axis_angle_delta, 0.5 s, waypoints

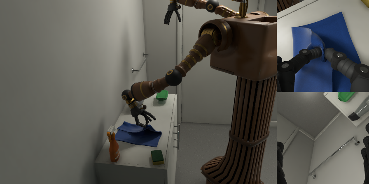R 667 31 663, 0 0 -100, 0 100 0, 126, tips 0 -75 145, 23 74 147, 0 74 147, -23 74 147. L 216 671 107, -48 -23 -85, -29 95 -10, 2, tips 0 11 143, 23 -78 145, 0 -8 144, -23 -78 145. Camera -882 1378 946, 78 -47 -41, -55 -83 -7

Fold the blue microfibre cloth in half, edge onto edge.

right position: -0.1 -0.2 0.0; rotation: 0.29 -0.87 0.39 0.1
left position: -4.4 -2.0 1.0; rotation: 0.26 0.78 0.57 1.9; gripper: 0.0; thumb: 0.0 -1.7 -0.8; index: 0.0 0.0 -0.1; middle: 0.0 2.6 -1.5; ring: 0.0 0.0 -0.1
